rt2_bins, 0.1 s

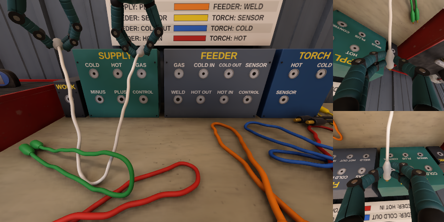R 540 67 234, 45 4 -89, -4 100 3, 13, tips 0 -18 145, 12 12 146, -12 11 146. L 519 243 247, 39 24 -89, -53 85 0, 12, tips 0 18 145, 12 -12 146, -12 -10 146. Base. Head 0 23. Camera 201 0 212, 92 0 -39, 0 -100 0

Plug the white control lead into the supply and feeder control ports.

0 126 128 142 128 121 126 255 128 128 128 128 128 128 128 128 128 128 127 142 131 123 128 255 128 128 128 128 128 128 128 128 128 128 128 128 128 128
